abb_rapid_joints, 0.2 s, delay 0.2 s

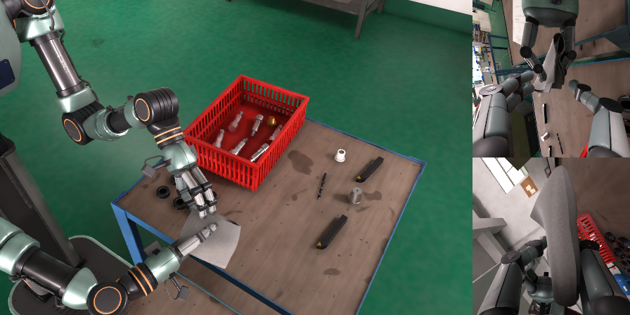R joints 45 -12 30 88 -66 106, 664 117 1097, 24 97 1, -51 13 -85, 2, tips 0 -11 147, 12 9 148, -12 7 148. L joints 19 -7 109 12 -84 -15, 630 134 1123, 66 -32 -68, -66 17 -73, 54, tips 0 36 145, 12 -35 147, -12 -35 147. Torso joints 856. Camera 964 -227 1788, -38 57 -72, 83 55 0
T_ROB_R: MoveAbsJ [44.8,-12.0,30.1,88.2,-66.2,105.6], vmax, fine, tool0;
T_ROB_R: g_MoveTo 2.0;
T_ROB_R: Set_thumb [0.0,-10.7,146.5];
T_ROB_R: Set_index [11.5,9.4,148.4];
T_ROB_R: Set_middle [-11.5,7.4,147.5];
T_ROB_L: MoveAbsJ [19.1,-6.9,108.5,12.3,-84.0,-14.5], vmax, fine, tool0;
T_ROB_L: g_MoveTo 54.3;
T_ROB_L: Set_thumb [0.0,36.4,145.1];
T_ROB_L: Set_index [11.5,-35.1,146.6];
T_ROB_L: Set_middle [-11.5,-34.8,146.8];
Set_torso [856.4];

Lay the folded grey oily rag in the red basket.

T_ROB_R: MoveAbsJ [44.8,-12.0,30.0,88.2,-66.2,105.5], vmax, fine, tool0;
T_ROB_R: g_MoveTo 0.0;
T_ROB_R: Set_thumb [0.0,6.5,138.4];
T_ROB_R: Set_index [11.5,-6.5,141.3];
T_ROB_R: Set_middle [-11.5,-6.2,141.3];
T_ROB_L: MoveAbsJ [18.0,-6.7,110.4,12.5,-84.8,-14.4], vmax, fine, tool0;
T_ROB_L: g_MoveTo 53.9;
T_ROB_L: Set_thumb [0.0,36.4,145.3];
T_ROB_L: Set_index [11.5,-35.1,146.5];
T_ROB_L: Set_middle [-11.5,-34.7,146.9];
